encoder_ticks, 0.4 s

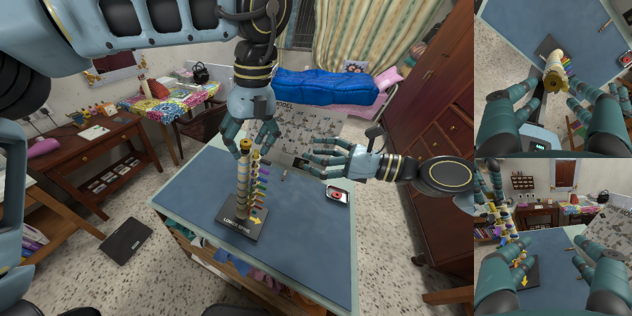R joints 56 88 -56 128 137 -24 40, 475 -162 301, 52 81 -27, 84 -54 0, 62, tips 19 -39 131, 19 39 131, -19 39 131, -19 -39 131. L joints 135 15 -105 86 -47 93 -2, 410 12 364, -1 0 -100, 37 -93 0, 44, tips 18 30 131, 19 -30 131, -19 -30 131, -19 30 131. Torso joints 707. Base. Camera 135 7 583, 73 8 -68, 11 -99 0
2683,3054,1409,3503,3602,1775,2501,62,19,-39,131,19,39,131,-19,39,131,-19,-39,131,3585,2224,856,3031,1515,3101,2022,44,18,30,131,19,-30,131,-19,-30,131,-19,30,131,707,0,0,2048

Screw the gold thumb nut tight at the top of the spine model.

2682,3053,1408,3503,3602,1776,2500,62,19,-39,131,19,39,131,-19,39,131,-19,-38,131,3665,2148,723,2967,1629,3045,2650,44,18,30,130,19,-30,131,-19,-29,131,-19,30,131,707,0,0,2048
